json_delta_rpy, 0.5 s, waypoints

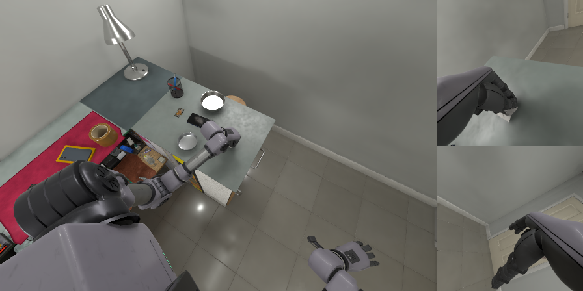R 535 -364 217, 26 -48 -84, 89 -21 40, 96, tips 15 -12 123, 26 105 124, 5 106 125, -16 106 122, -40 102 103. L 492 290 215, 0 -5 -100, -99 16 -1, 0, tips 15 -44 125, 21 -51 126, 5 -45 124, -11 -40 61, -27 -38 56. Base. Camera 199 48 967, 28 34 -90, 78 -63 0

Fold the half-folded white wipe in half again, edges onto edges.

{"right": {"position": {"x": -0.3, "y": -0.3, "z": 0.0}, "thumb": {"thumb_x": 0.0, "thumb_y": 0.1, "thumb_z": 0.0}, "index": {"index_x": 0.0, "index_y": -0.1, "index_z": 0.0}, "middle": {"middle_x": 0.0, "middle_y": -0.1, "middle_z": 0.0}, "ring": {"ring_x": 0.0, "ring_y": -0.1, "ring_z": 0.0}}, "left": {"position": {"x": -1.2, "y": -0.6, "z": 2.4}, "thumb": {"thumb_x": 2.9, "thumb_y": -22.7, "thumb_z": -9.5}, "index": {"index_x": -1.0, "index_y": 14.1, "index_z": -5.4}, "middle": {"middle_x": 0.0, "middle_y": 7.2, "middle_z": -4.2}, "ring": {"ring_x": 0.0, "ring_y": -1.1, "ring_z": -4.2}, "little": {"little_x": 0.0, "little_y": -1.1, "little_z": -3.3}}, "base": {"forward": 0.0, "left": 0.1, "turn_left": 0.0}}
